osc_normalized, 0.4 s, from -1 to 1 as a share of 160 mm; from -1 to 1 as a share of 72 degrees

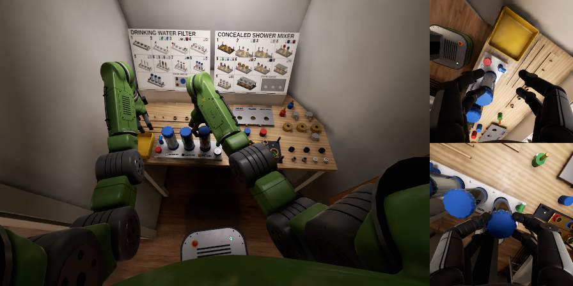R 561 -13 188, 0 0 -100, 27 -96 0, 36, tips 19 -26 146, 18 26 146, -18 26 146, -18 -27 146. L 611 245 216, 0 0 -100, 94 33 0, 58, tips 19 37 147, 18 -37 146, -18 -37 147, -18 36 146. Base. Camera 102 -7 846, 51 -6 -86, -12 -99 0

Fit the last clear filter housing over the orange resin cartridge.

[0.002, -0.001, -0.031, 0.000, 0.000, 0.000, 0.66, 0.000, 0.000, 0.000, 0.000, 0.000, 0.000, 0.000, 0.000, 0.000, 0.000, 0.000, 0.000, 0.000, 0.000, 0.000, 0.000, 0.000, 0.000, 0.07, 0.000, 0.000, 0.000, 0.000, 0.000, 0.000, 0.000, 0.000, 0.000, 0.000, 0.000, 0.000, 0.000, 0.000, 0.000]
